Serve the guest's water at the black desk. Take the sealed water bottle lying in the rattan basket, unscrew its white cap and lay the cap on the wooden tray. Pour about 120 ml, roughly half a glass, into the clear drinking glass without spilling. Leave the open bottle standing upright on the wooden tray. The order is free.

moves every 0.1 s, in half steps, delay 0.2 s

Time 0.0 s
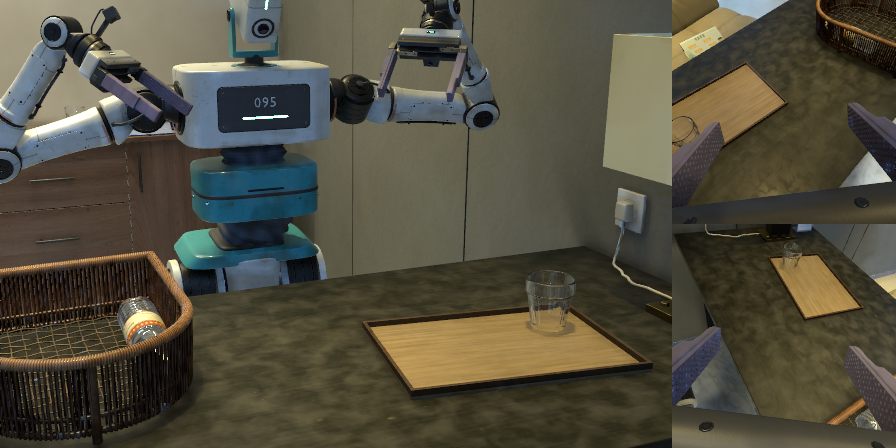C516 R422557634581554478477495403128e326582657 L536551658473560425405497532128e583569746

hold
R496506494
R490514488500502500494
R481528476502506501500
R469542463504508500495
R458558448504512500500
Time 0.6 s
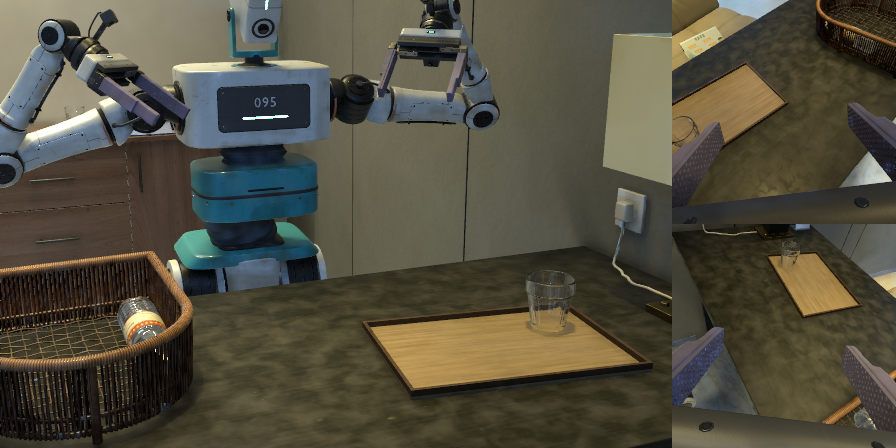C516 R421559632581554477476495403122e326584657 L536551658473560425405497532128e583569747

R449570436504514500494
R446576433506514502500
R444578432506516502495
R443578431506516502500e519544541
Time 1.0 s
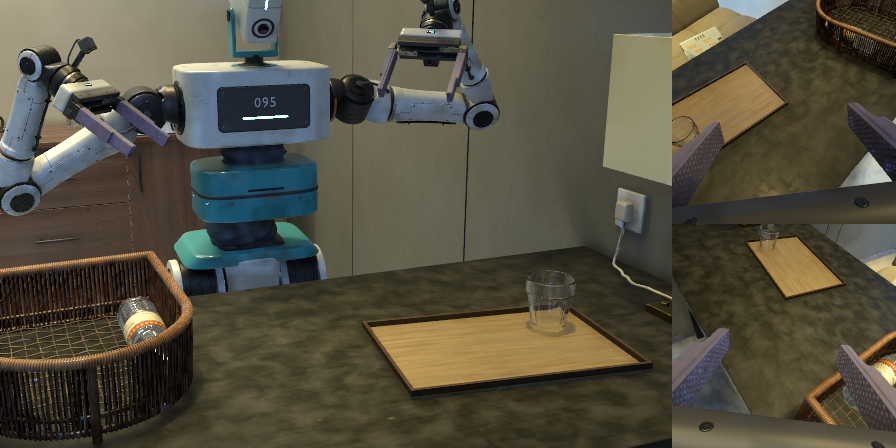C516 R410574618579555472467499406111e333603664 L536551658473560425405497532128e583569747

R443578431506516502495e515534540
R450574430506518502500
R460566425506520502492
R479550419510528502500
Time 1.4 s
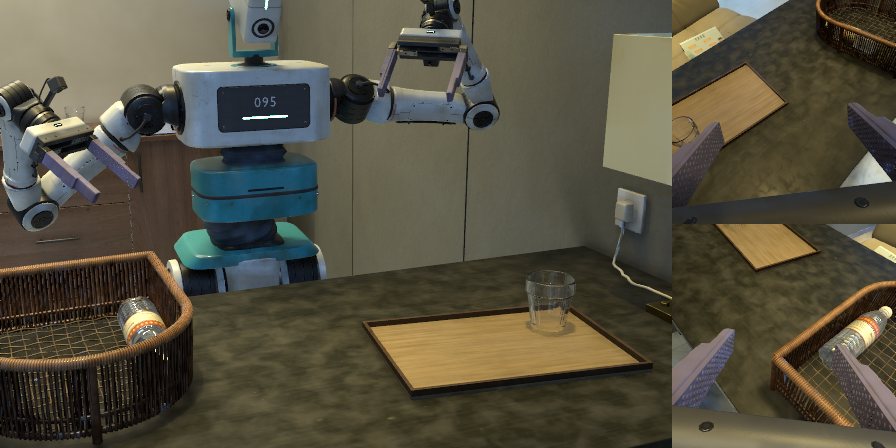C516 R399589605576556467458503409101e337611671 L536551658473560425405497532128e583569746

R500530415513536501492
R523512410515542501500
R542498407516548502492
R547490411515548501500
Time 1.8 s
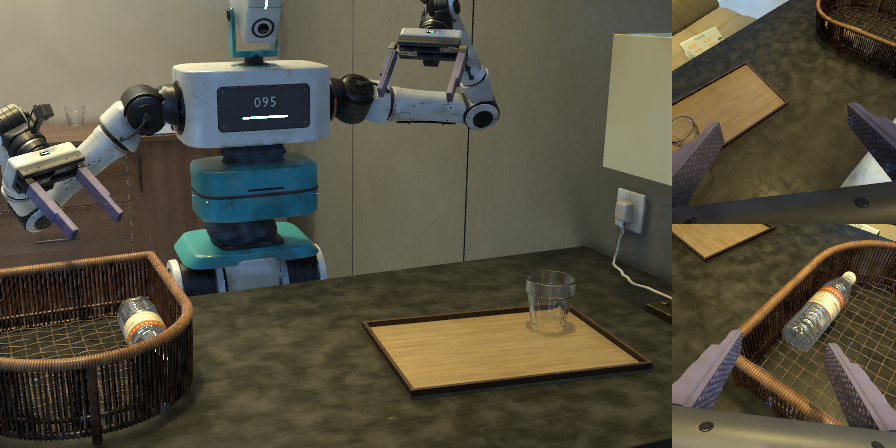C516 R396599587567560456439511421085e337611671 L536551658473560425405497532128e583569746

R545490421513544499500
R542494428511540498497e495428430
R539504431509534499500e510450433
R537516437505526498500
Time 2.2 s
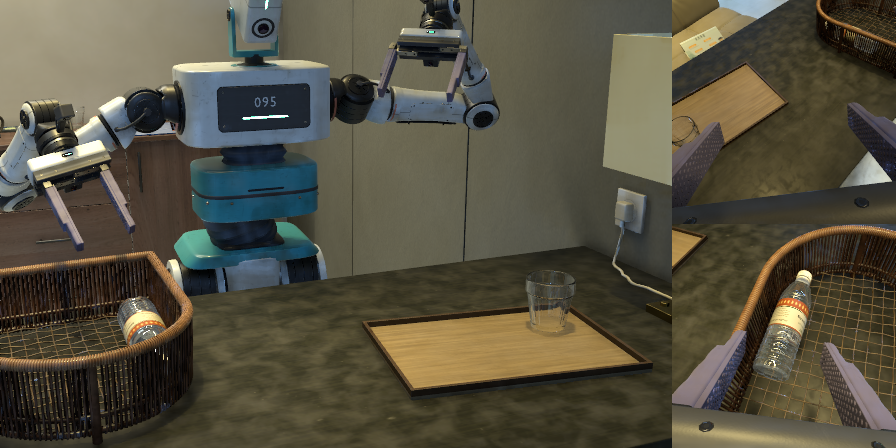C516 R406599569550567445417518448074e332597657 L536551658473560425405497532128e583569746

R532522450503516499500
R524524464
R516518476
R509512486
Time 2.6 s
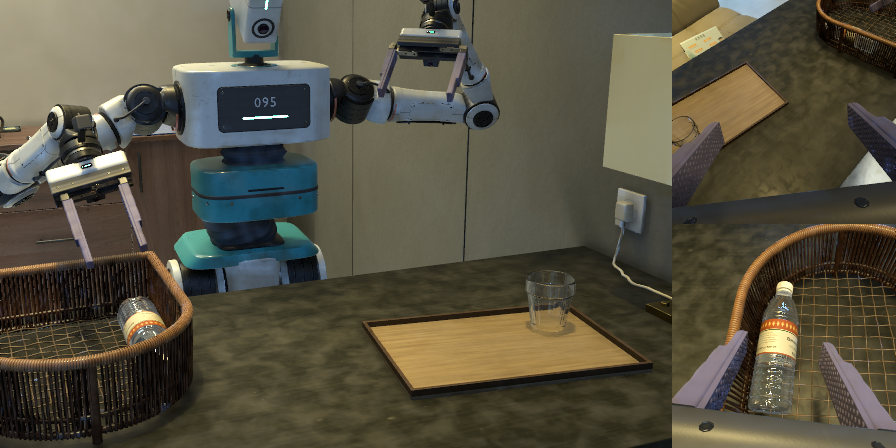C516 R413604557540570441409520463074e338591644 L536551658473560425405497532128e583569747

hold
R501500498
hold
R500500500
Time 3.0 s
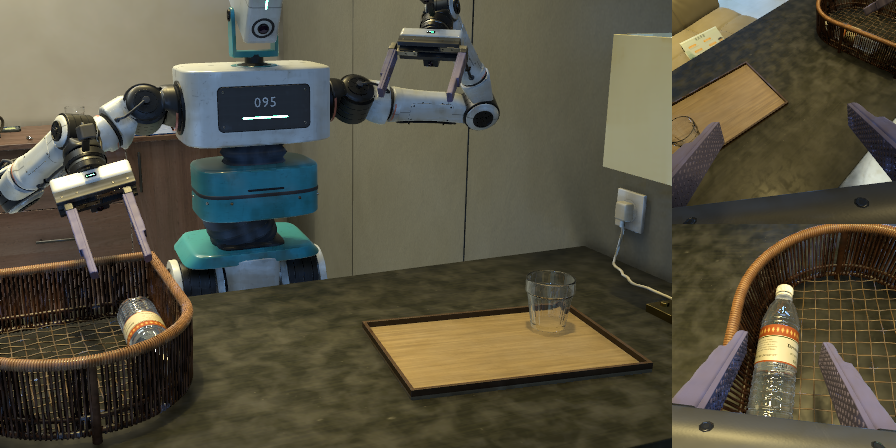C516 R415606554540569440410520463074e340594642 L536551658473560425405497532128e583569746

R500502500
R503510497
R507520492
R513534488
R516544485
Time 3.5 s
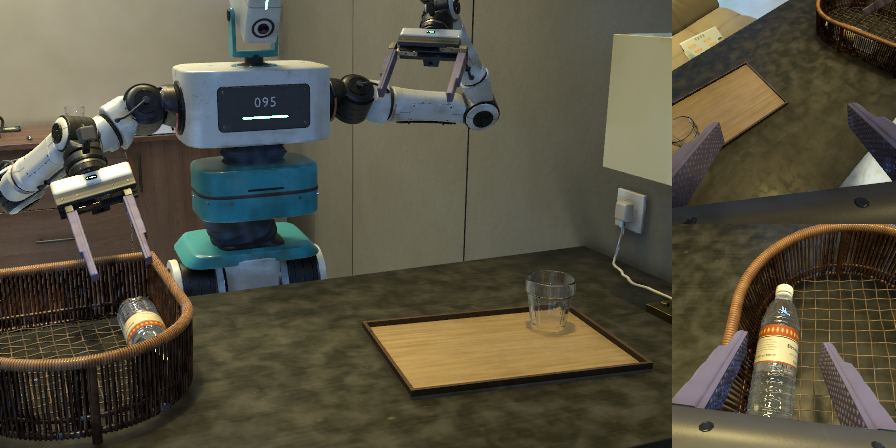C516 R415607554540569440410520463074e341594642 L536551658473560425405497532128e583569746

R519554484
R521556484
R518552487
R513544494
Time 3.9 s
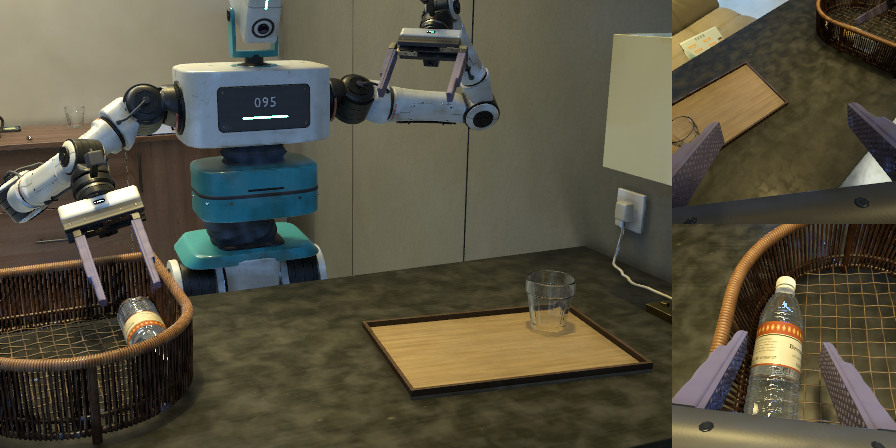C516 R419618550540569440410521463074e344598641 L536551658473560425405497532128e583569746

R509540499
R507538503
R506536502
R504532501
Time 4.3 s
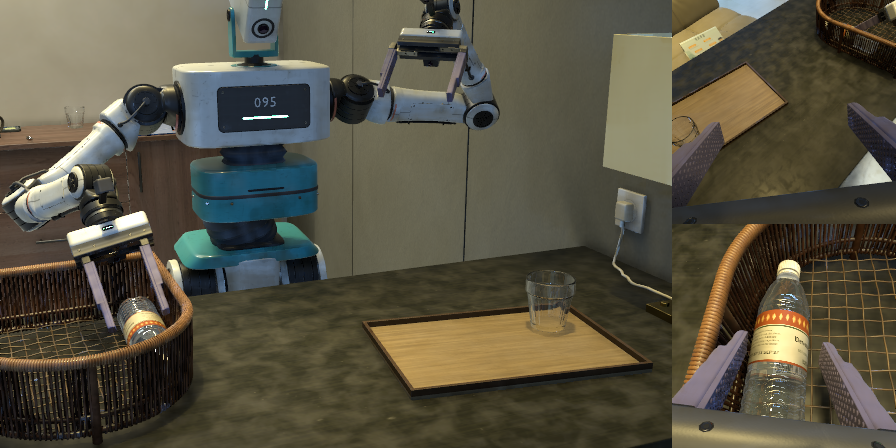C516 R422628549540569440410520463074e346603642 L536551658473560425405497532128e583569746

R500526500
R500520500
R498516499
R498516499502500501500
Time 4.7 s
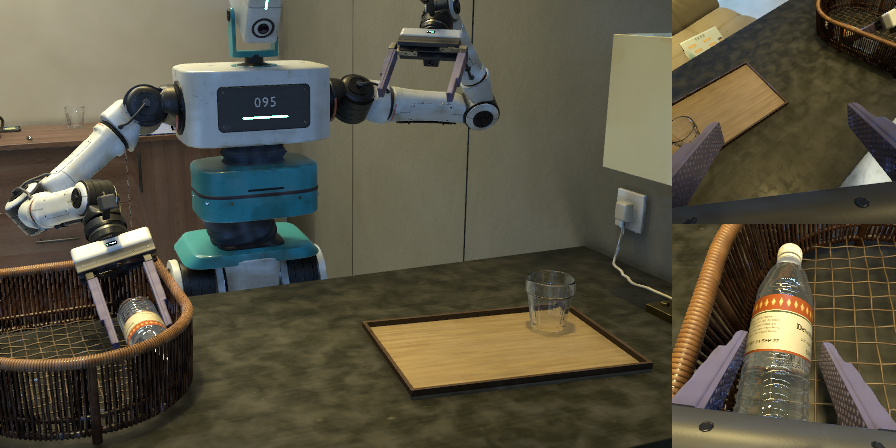C516 R423634549541569440410521462074e347605644 L536551658473560425405497532128e583569746

hold
hold
R498506499502500501460
R498504499502500501460
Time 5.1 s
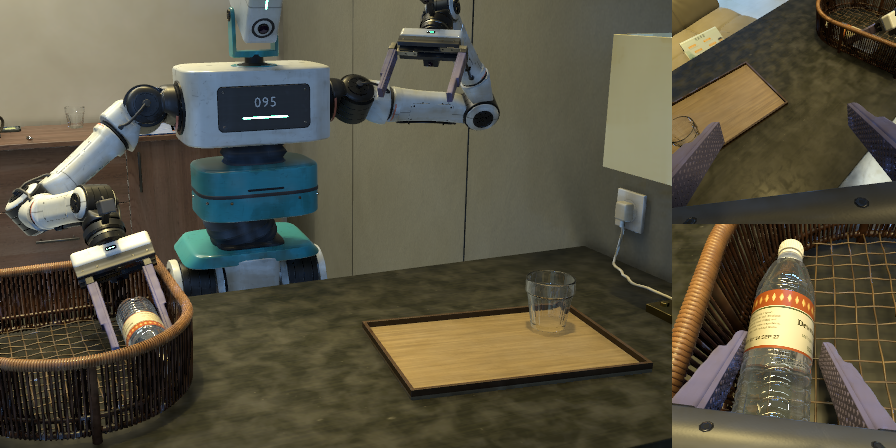C516 R423635549541569440410521462074e347606645 L536551658473560425405497532128e583569746

R498502499499500502460
R498502499
hold
R496506499502500501490
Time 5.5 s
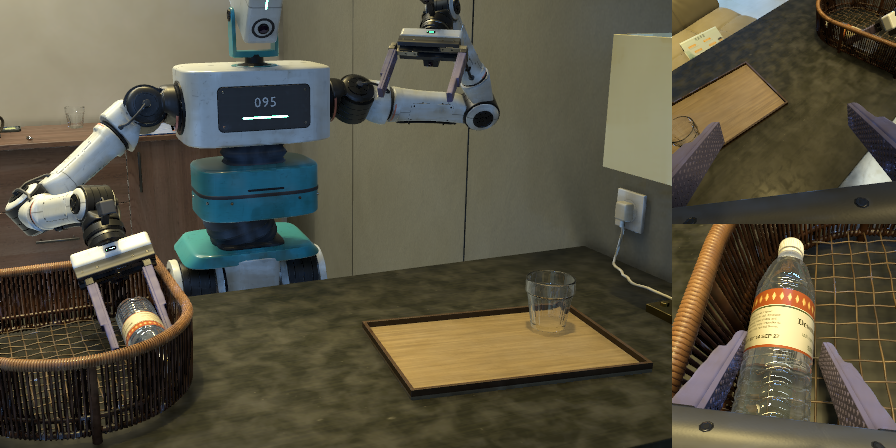C516 R423635549542569440410521462065e347606645 L536551658473560425405497532128e583569746

R496504499502502501490
R494498498502502501490
R493490497
R491476496
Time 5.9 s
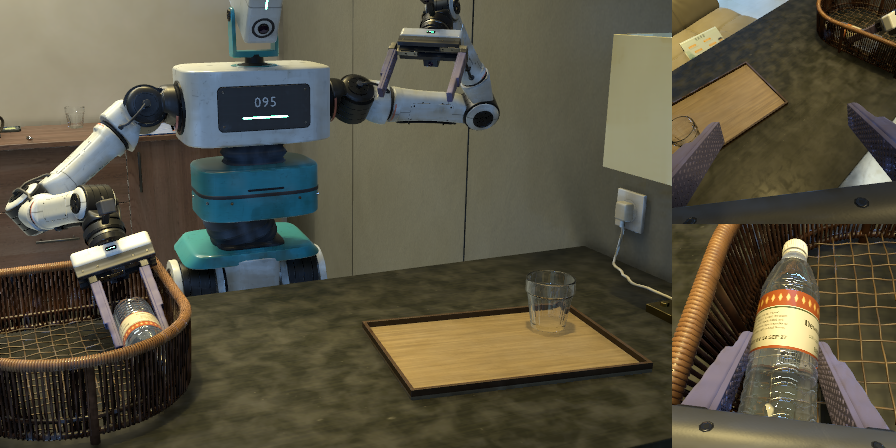C516 R423635549542568440410521462064e347606645 L536551658473560425405497532128e583569746

R489458496
R487442499
R483432506
R477424510
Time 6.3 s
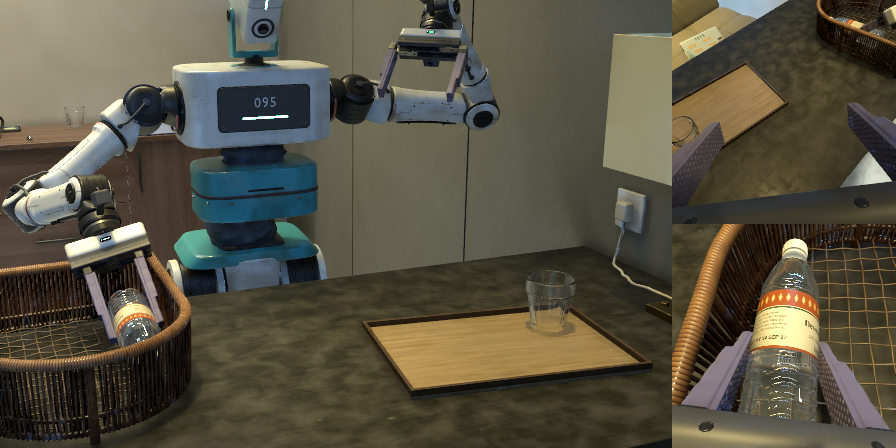C516 R420628549540570441410521463064e345603643 L536551658473560425405497532128e583569747

R474420514
R475424514
R480436514
R486452510
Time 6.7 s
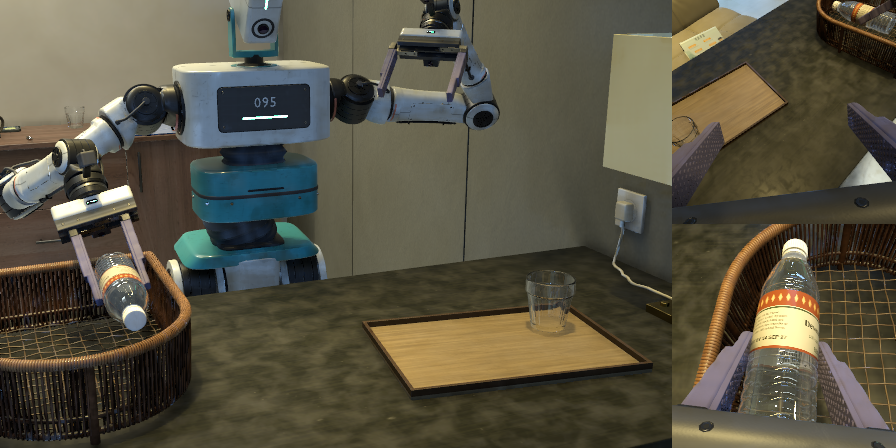C516 R415614551541570441410521463064e342597643 L536551658473560425405497532128e583569746

R492466505
R494484504
R499494502
hold
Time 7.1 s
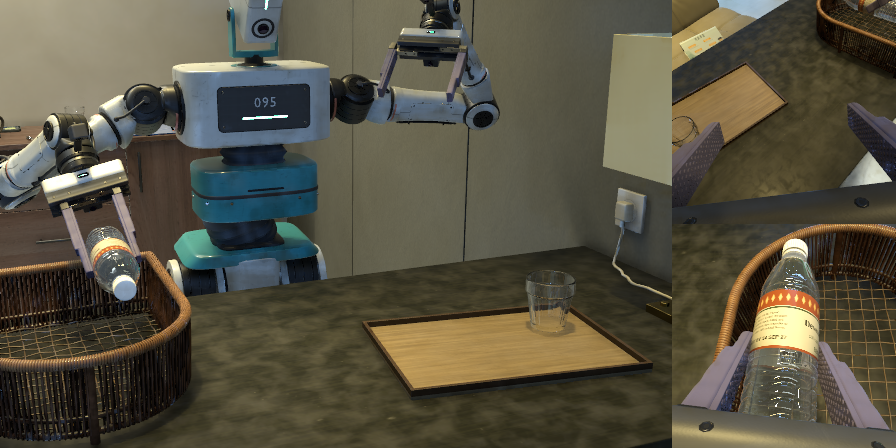C516 R412605553541570441410521463064e339592643 L536551658473560425405497532128e583569746

hold
R502492505497496497500 L490498498498506495500
R507484511496494494500 L477498493497512490496
R510476519493490491500 L464496488495520485500e504472501
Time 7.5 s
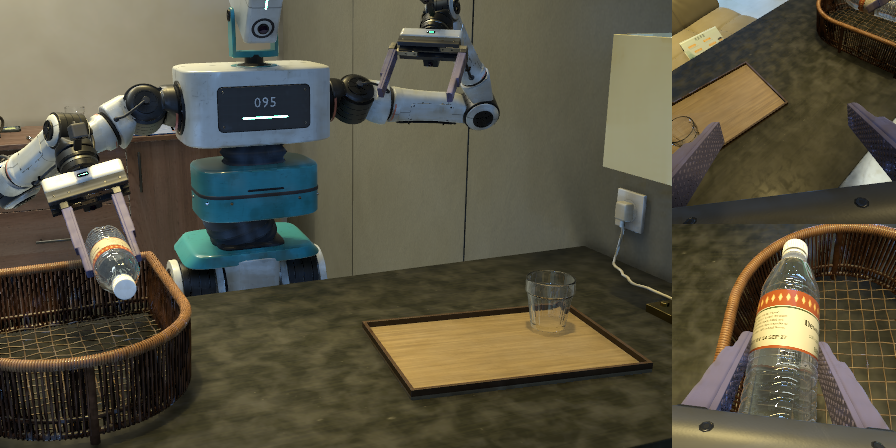C516 R412605553541569441410521462064e339592643 L536551657473560425405497532128e583569746

R515468527490486488500e482502525 L454496487490528481490e509498454
R521460536487480482500 L437496480488540474500
R528450545484474479500 L418496473486550465495
R531438553483472477500 L408496472483556461500
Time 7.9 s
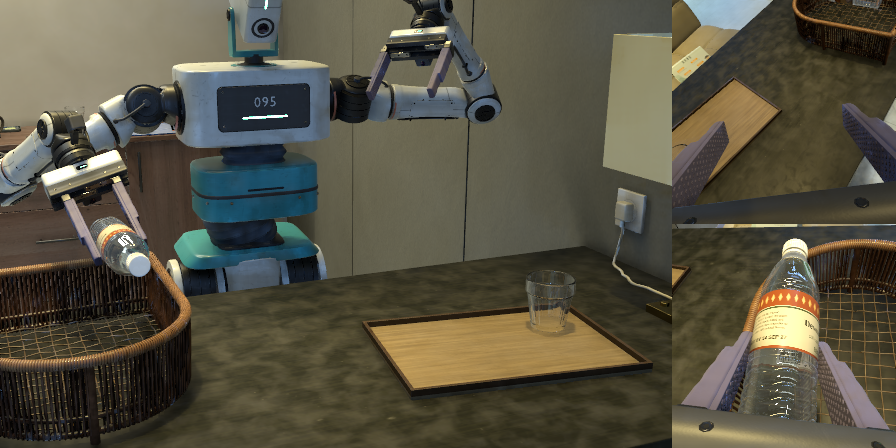C516 R415600558552562441416526453064e335591647 L527551655467560427413511549118e583565744

R533432560483468472500 L410500477483556461494
R533430560481468471500 L416502479483556461500
R531434559481468471500 L415504481483558459495
R529442560483468472500 L415506481483560459500
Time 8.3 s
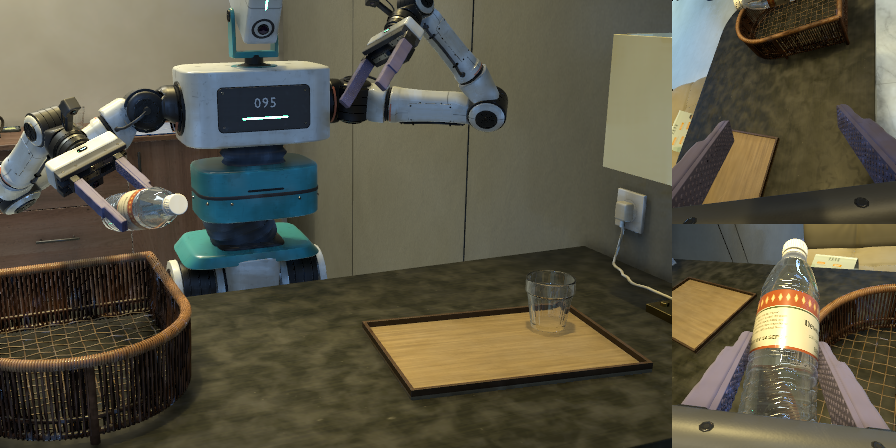C516 R422587570575543449435533431064e334597654 L508550649456563436448540575107e583565716

R524454560482470474500 L420508480481560459494
R518474565482470474500 L426510481481560459500
R510498570485468473500 L433512479481560459494
R499520570485470473500 L436512478481562461500
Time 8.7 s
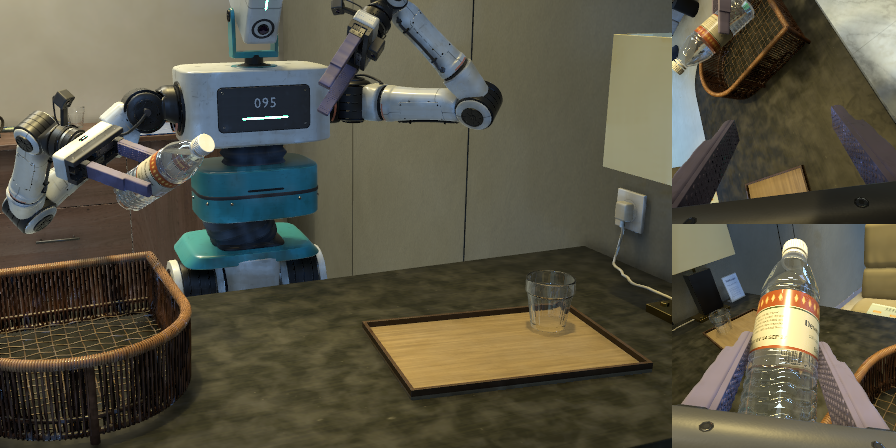C516 R428576583591520464459532414064e339609659 L489552645451571449502559581096e574560693

R493538570484472475500e559568559 L436510476478562462495
R488552572485472477500e558558561 L437508474476562467500
R484560577485472477500 L435508473476564474495
R482562576485472477500 L434510471476566478500
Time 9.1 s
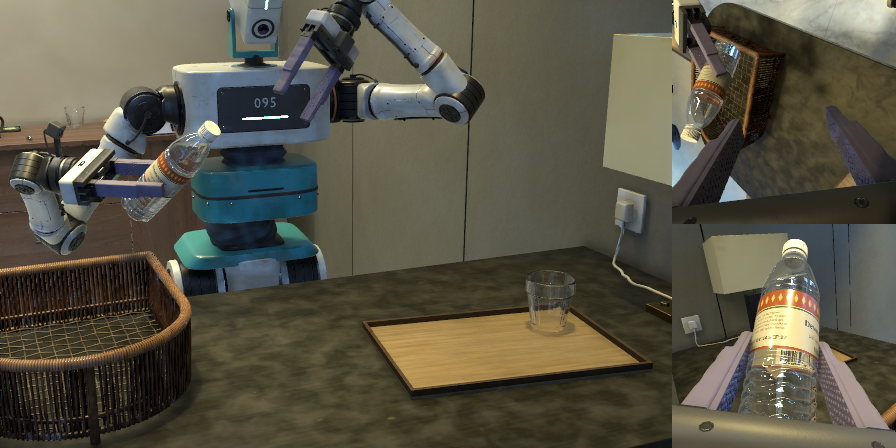C516 R427582598599498484485526405064e351624669 L475555639452579461554561557085e561555677

R481560572487472478500 L432508470474568484494
R483552566488474481500 L433510473473570486500
R485544556489478483500 L439512475473570486496
R488532543492484488500 L445512477475568488500
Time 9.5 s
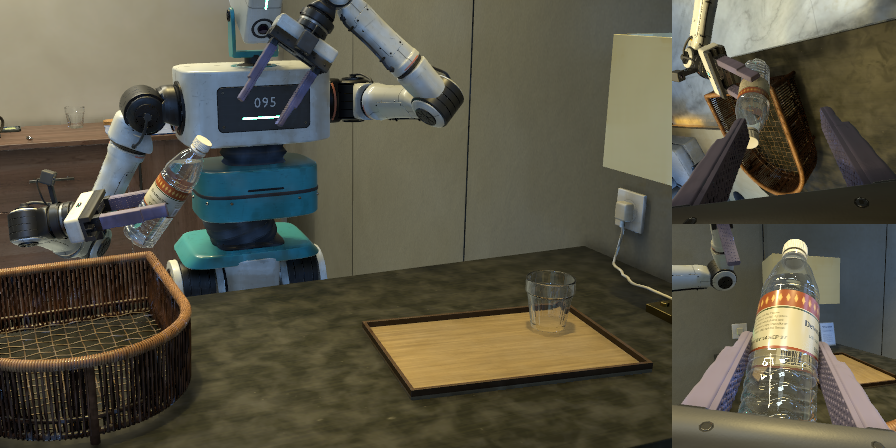C516 R422595614598481504507516402064e360631681 L460557633447580472581557510074e549555667

R494520528494490493500 L449512476475566488494
R498510516497494497500 L455514479475566488500
R502504507501496498500 L457514477475566488496
L464516478476560489500
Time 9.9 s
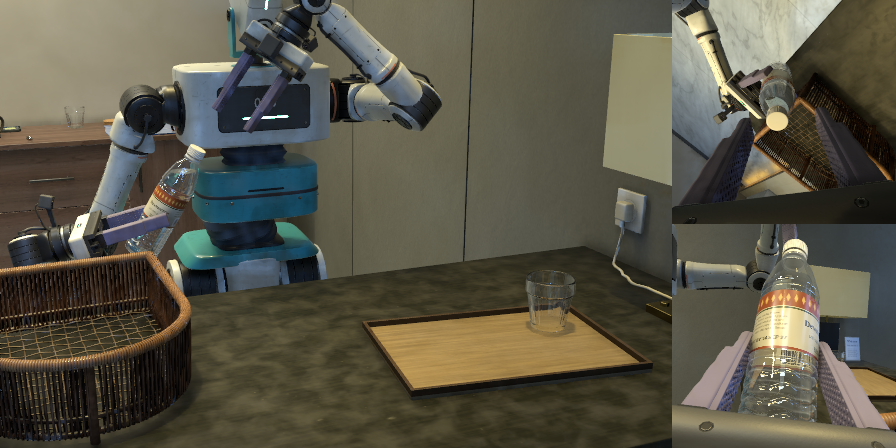C516 R420601621595474515517509402064e364633685 L448560628444582486578546457064e537556660

L471514480480550490500
L482510487486538492500
L488506491489524494500
L493504495494512498500
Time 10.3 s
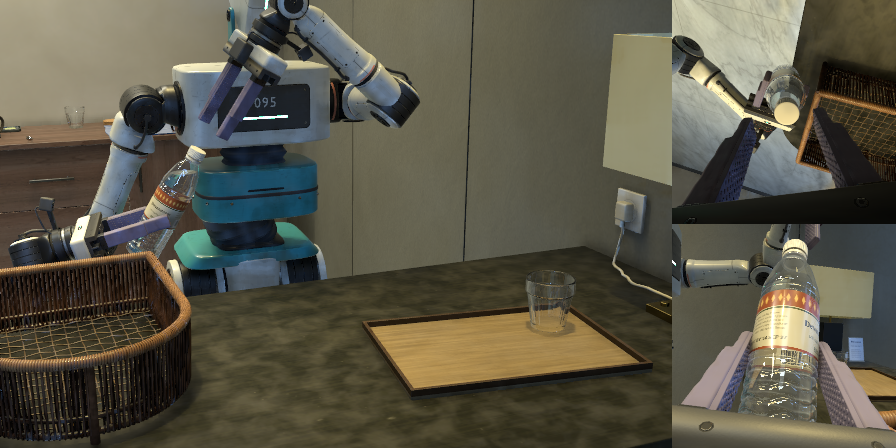C516 R420602622595474516519509402064e364633685 L440563623448585498553530421060e524554657

hold
R500496500
hold
L502498501498500499503
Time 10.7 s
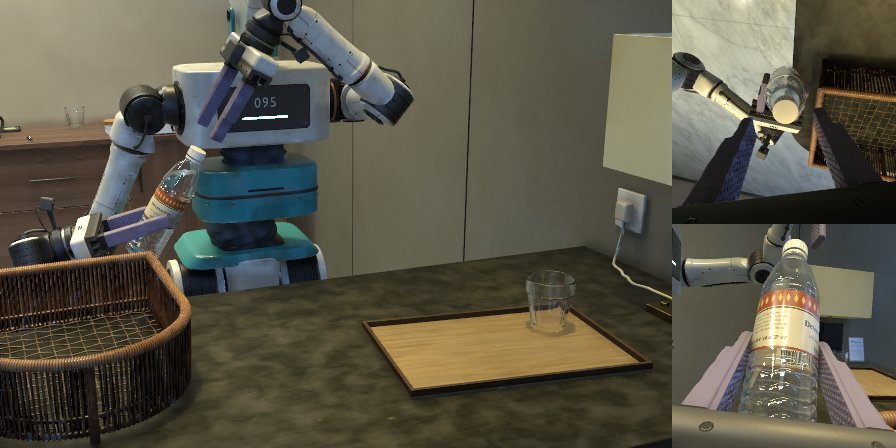C516 R420602622595474516519509402064e364633685 L439564622448586499548528417060e523553656

L498504499
L494512500500500500496
L487522499
L483532500
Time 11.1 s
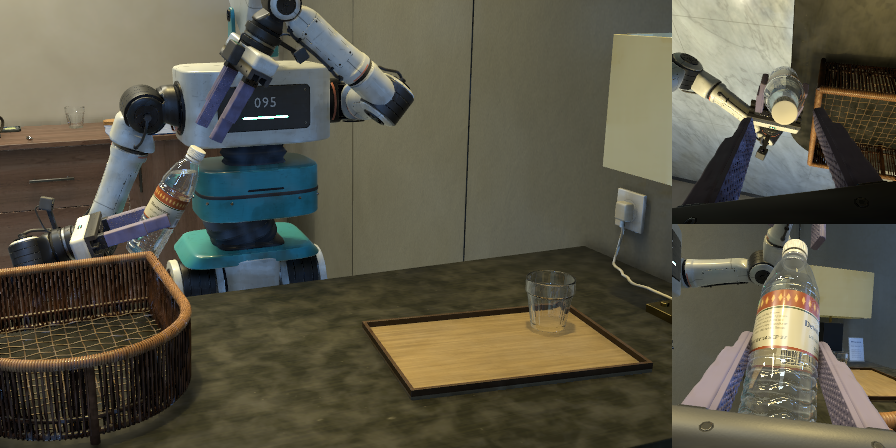C516 R420601622595474516519509402064e364633685 L439564622449586498548527417060e523553656

L481534499
L481530499
L485522499
L491516501500500500460
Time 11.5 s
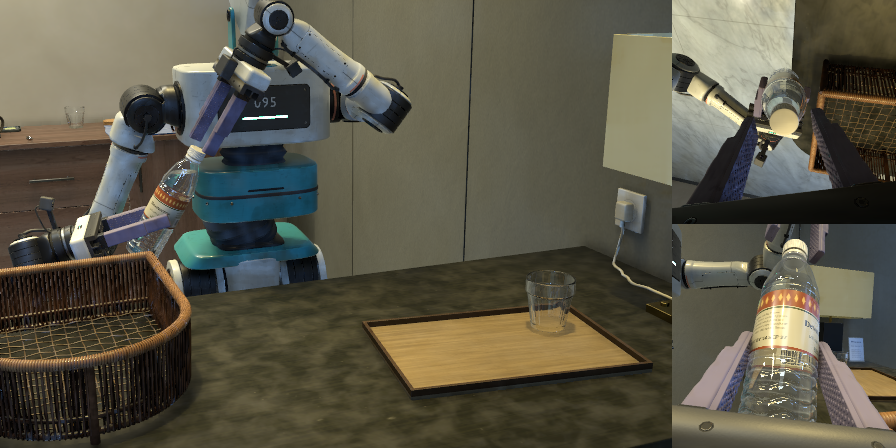C516 R420602622595474516519509402064e364633685 L435571622449586498548527417056e522557656

L496510500500500500460
L498504499500500500465
hold
hold
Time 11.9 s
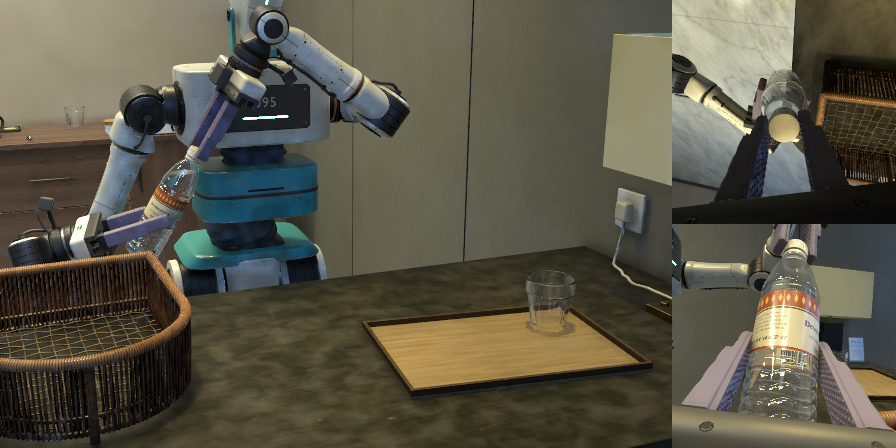C516 R420602622595474516519509402064e364633685 L434574622449586498548527417030e521559655

L499500502504492501500
R502498501498502499500 L500500500513480501500
R503498499496506499500 L500500500523462502500e498506499
R503498499494510498500 L500500500533442502500
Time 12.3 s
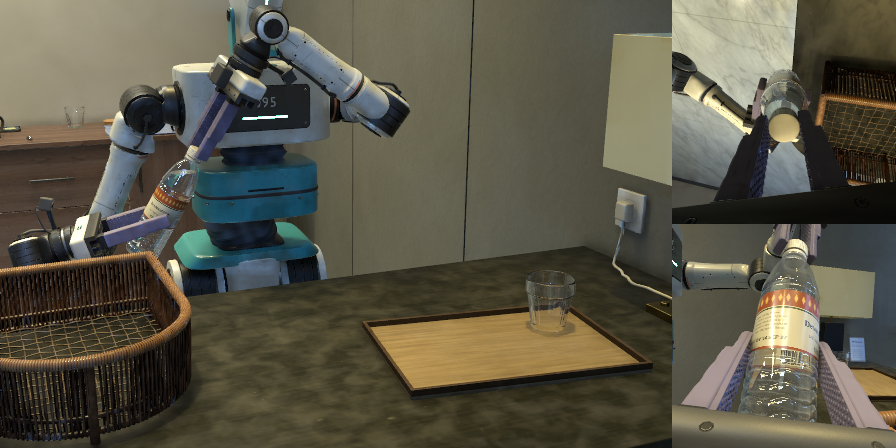C516 R420602622595474516520510402064e364633684 L434574622449586499553530421030e521559655

R501496498494510500500 L500500500544426502500
R500496500494512500500 L500500500552412503500
R500498500494512500500 L500500500557406502500
R502496501494510498500 L500500500557406502500
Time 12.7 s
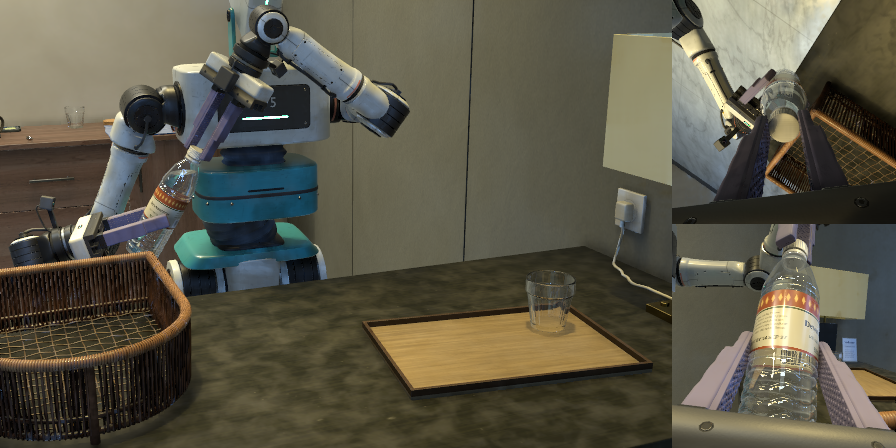C516 R420602622596474512514507401064e364634686 L434574622448586498579547460030e521559655

R503498499494508498500 L500500500557404502500e502502501
R500496500493508497500 L500500500557404502500
R500496500494510498500 L500500500557406502500
R500496500494510498500 L502500501557406502500
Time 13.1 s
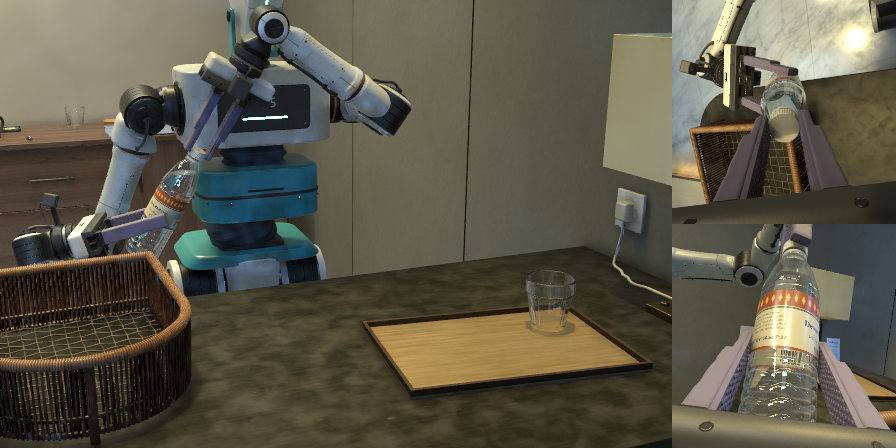C516 R420602621597474506506502400064e366634690 L434574622448586498577548543030e522558656

R500496500493510497500 L502500501557406502500
R500496500493510497500 L500500500557406502500
R500496500495510496500 L500500500558406500500
R500496500494508498500 L500500500558404500500
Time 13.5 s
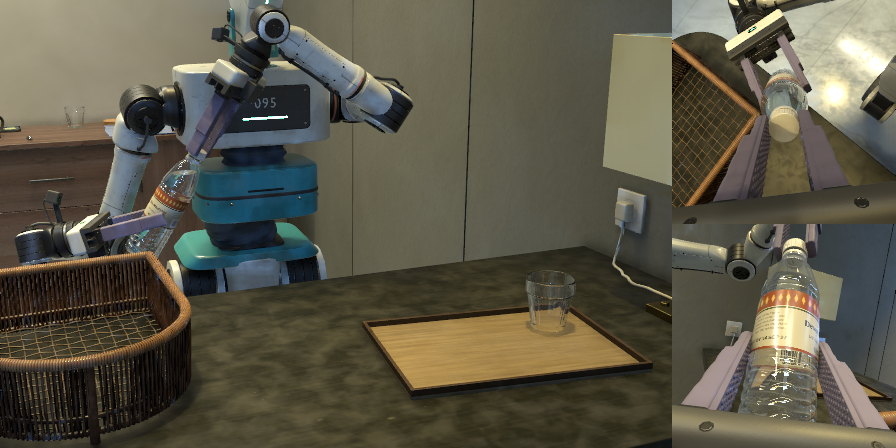C516 R420602621597475498497497400064e369635694 L434573622448585498515511598030e523557656

R501496498494508498500 L502502501557404502500e506502502
R501498498494510498500e518502513 L501502503557406502500
R501496498495510496500 L501500503557406502500
R500496500495510496500 L499500502558406500500
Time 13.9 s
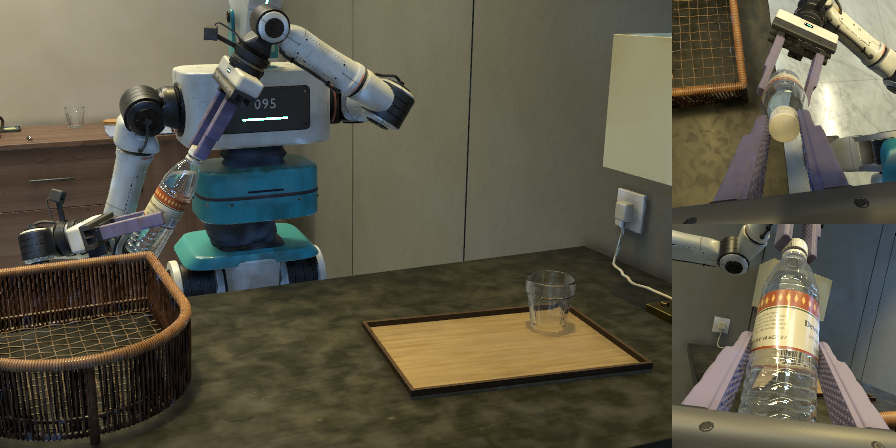C516 R420602621597475494492493401064e370636696 L434574622448585498455474585030e523556656

R500498500494510498500 L499502502557406502500
R501496498494510498500 L500500500557406502500
R501496498494510498500 L502500501557406502500e502494501
R501496498494510498500 L499500502557406502500
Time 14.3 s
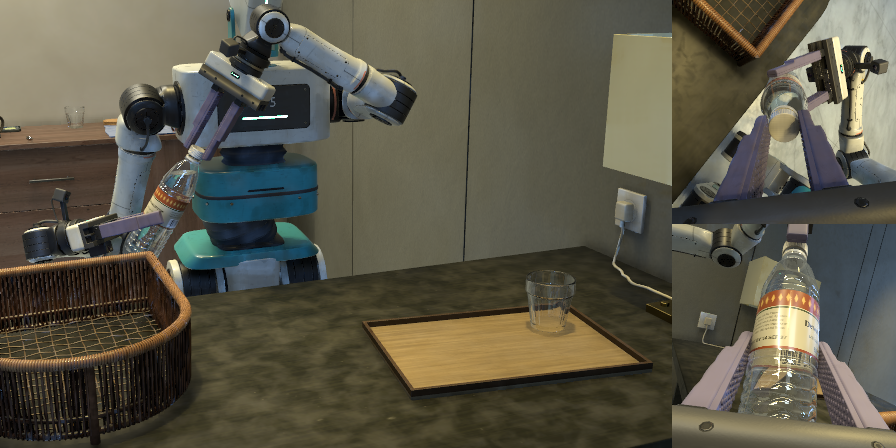C516 R420602621596474487484488402064e374636700 L434573622448585498415448508030e525553657

R501496498494510498500 L499498502557406502500
R502496501494510498500 L499498502558406500500
R500498500494512498500 L502498501559404503500
R501498498494510498500 L502498501557404502500
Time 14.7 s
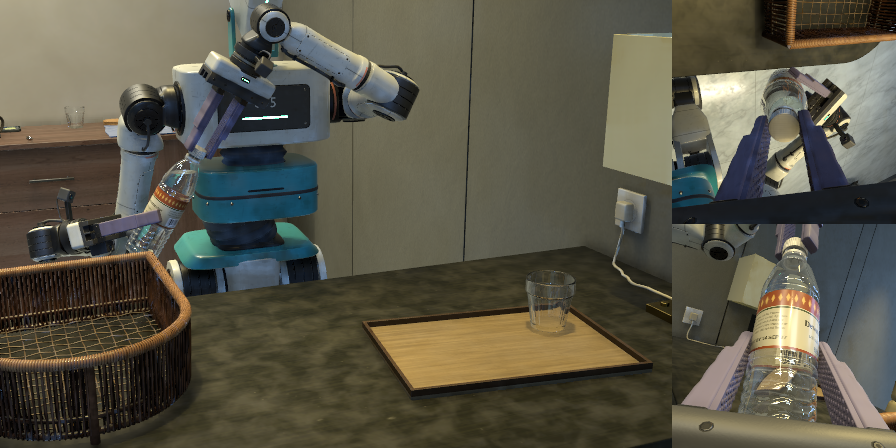C516 R420602621595473482477484404064e377636702 L434573622448586498433458439030e526551657

R501498498496508499500 L502496501552414503500
R500498500496508499500 L500496500546426502500e500496500
R500498500498508499500 L502496501536442501500
R500500500498504499500 L502498501523458500500
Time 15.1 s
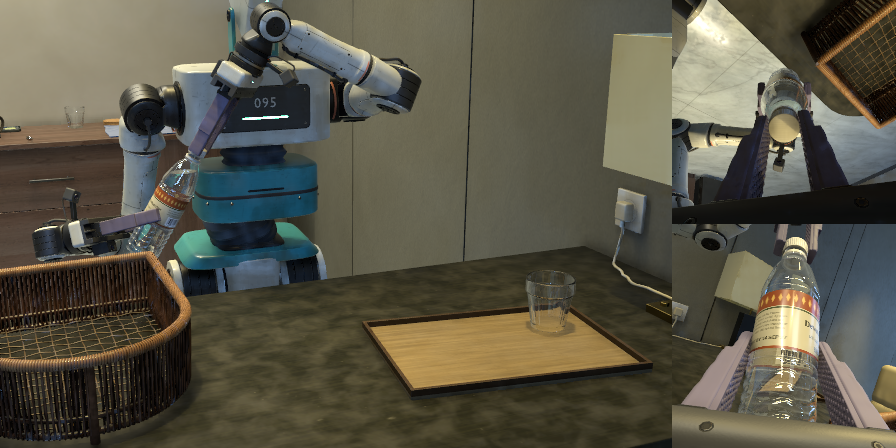C516 R420601620593471476470480407064e381636706 L434573622448586499497496400030e527548658

R500498500498502499500 L502498501513476501500
hold
L500500500502498501500
hold
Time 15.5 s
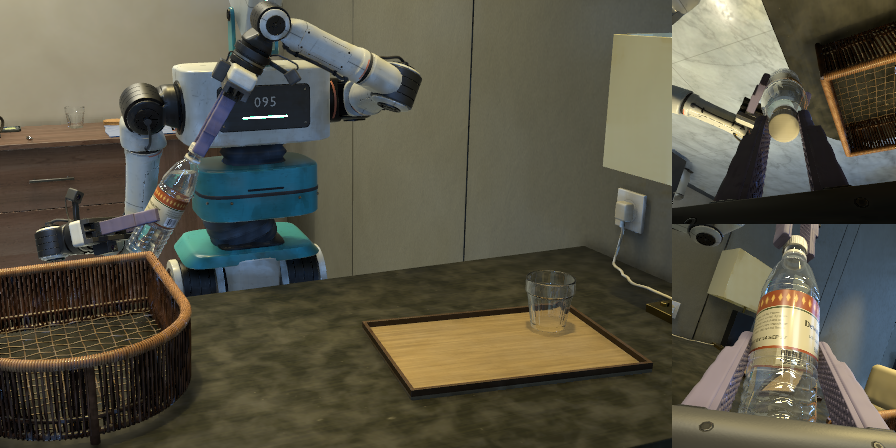C516 R420602620592471474467479408064e382636707 L434572622449586498517508402030e527547658

hold
L502496501
L506492500
L513486499498502499500
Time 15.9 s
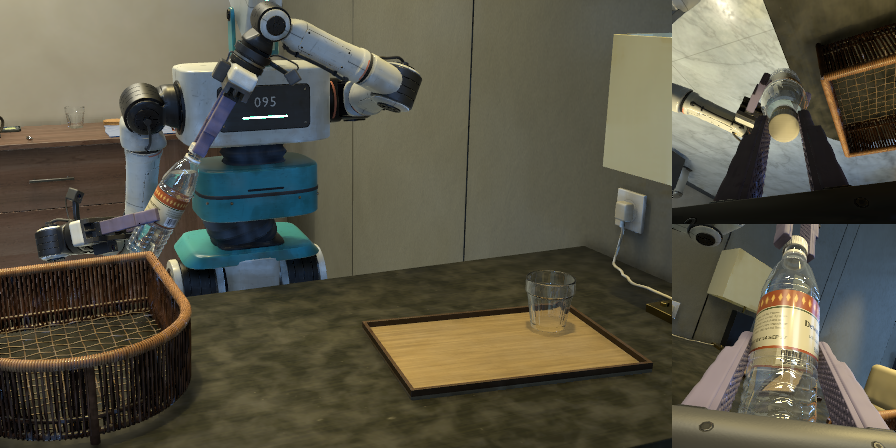C516 R420602620592471474467479408064e382636707 L435572622448586498517509402030e527547658

L522482498498504499500
L539488493495510496500
L556502487493518491500
L574522479490526488500
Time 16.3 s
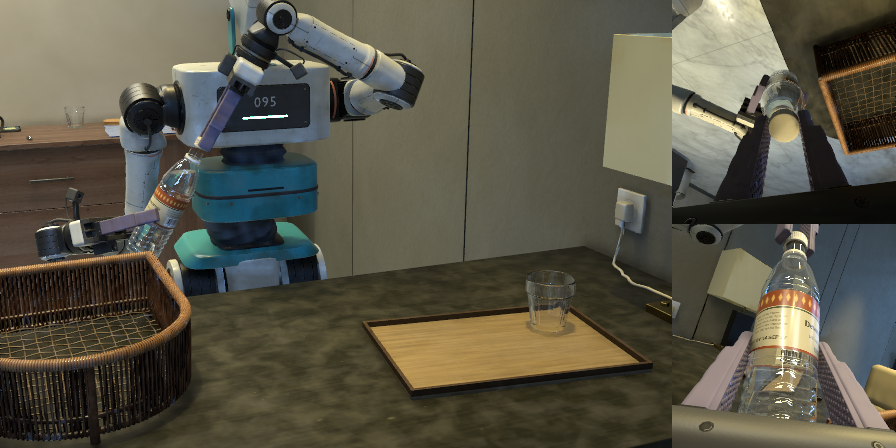C516 R420601620592471474467479408064e382636707 L438569621449586498515507401030e529546659

L587542473485534484500
R503498499 L597554468484540481500
R503496499501498498500 L600560467482542480500
R503496497504498495500 L599560465482542480500
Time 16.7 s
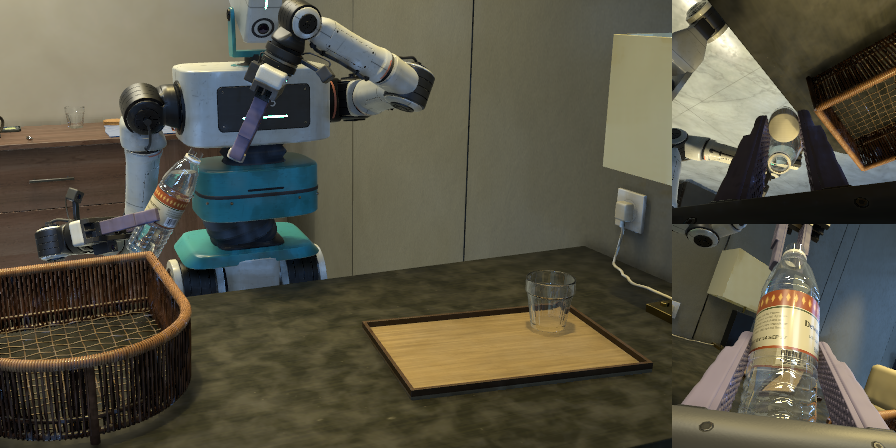C516 R420601620592471474467479408064e382636707 L458577615459591501489496401030e535548661

R506494496505496493500 L599560465482540480500
R508494495505496493500 L598560462484538481500
R509494493507496494500 L596562461486538482500
R509494493507496492500 L592564460489536483500
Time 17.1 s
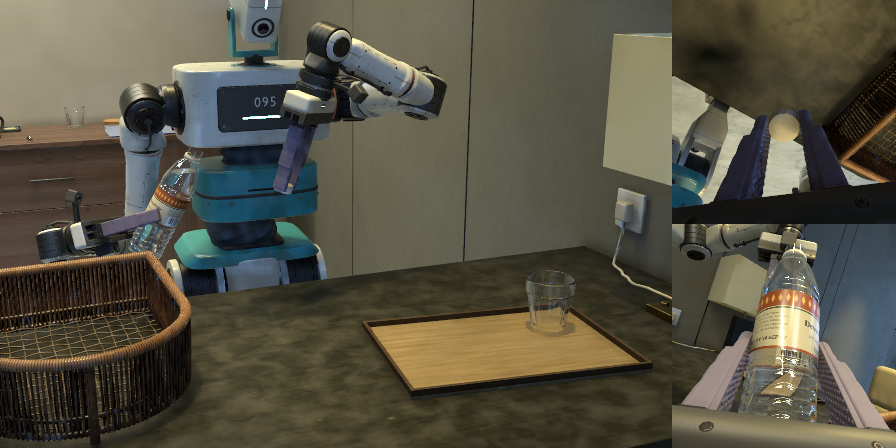C516 R421601620592468475469483407064e382636706 L477589608471596499462488408030e540552662

R507492494507496492500 L588566459491534484500
R507492494507496494500 L585568455493532485500
R509494493507496494500 L585568455493532485500
R509494493507496492500 L585570457495532485500
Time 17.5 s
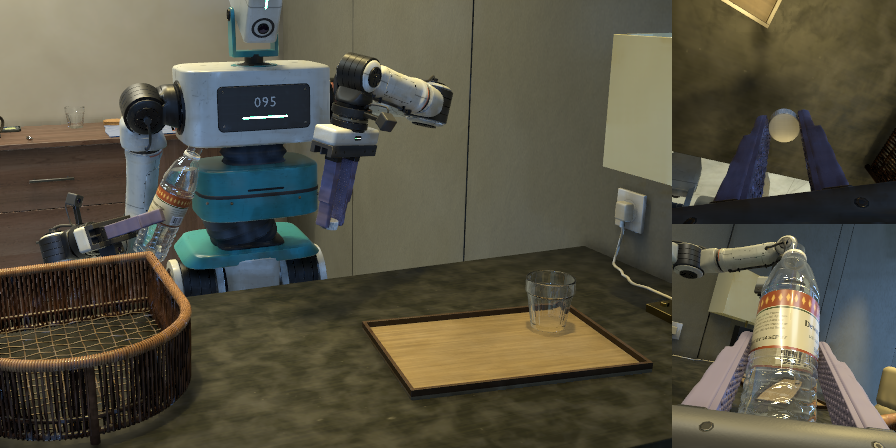C516 R422600618591465477472490405064e383637704 L500605598483599499435488425030e544557664

R508494495507496492500 L585570457495532485500
R507494494505496493500 L581568456495530485500
R507494494505496493500 L576568456492530486500
R504494495504498495500 L568566462493526489500
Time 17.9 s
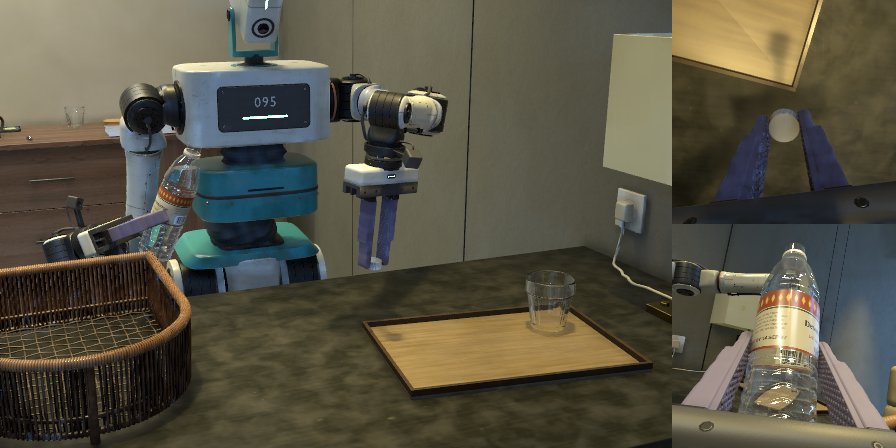C516 R424599616589461478474496403064e384637703 L518621588494600499418494443030e540561662

R503496499 L552564470495520490500
R502496501501500498500 L531558480497512492500
L515550489497506497500
L506538496
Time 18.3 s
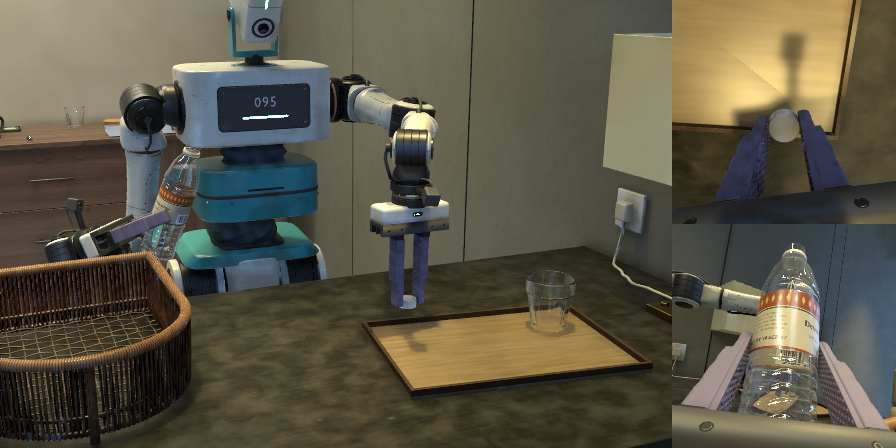C516 R425599616589460478475499403064e384637702 L530634582500600497410499456030e535565660

L501524498
R500498500 L498512499
hold
hold
